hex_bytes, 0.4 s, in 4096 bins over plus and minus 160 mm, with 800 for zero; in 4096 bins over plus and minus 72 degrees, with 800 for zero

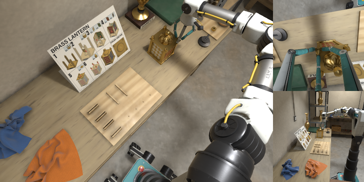R 323 865 682, -1 100 0, -99 -1 -12, 29, tips 0 -21 200, 18 10 200, -18 10 200. Base. Camera 1808, 8 93 37, 100 -9 0

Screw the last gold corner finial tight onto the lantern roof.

8048067FD7F4805241D5D800800800800800800800800800800800800
